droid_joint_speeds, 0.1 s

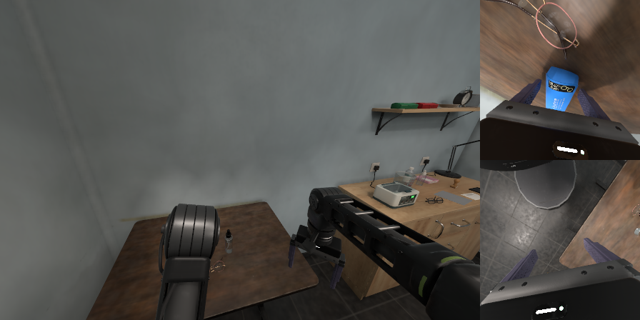R joints -46 29 -12 82 -11 81 38, 461 37 237, 0 0 -100, 0 100 0, 110. L joints -29 28 -77 127 33 -1 6, 399 559 27, 27 49 -83, -95 27 -15, 88. Torso joints 441. Camera 52 50 740, 80 48 -35, 52 -86 0

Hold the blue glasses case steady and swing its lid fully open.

[0.00, 0.00, 0.00, 0.00, 0.00, 0.00, 0.00, 0.00, -0.46, 0.04, -0.51, 0.01, -0.01, 0.23, 0.00, 0.20, 0.000]
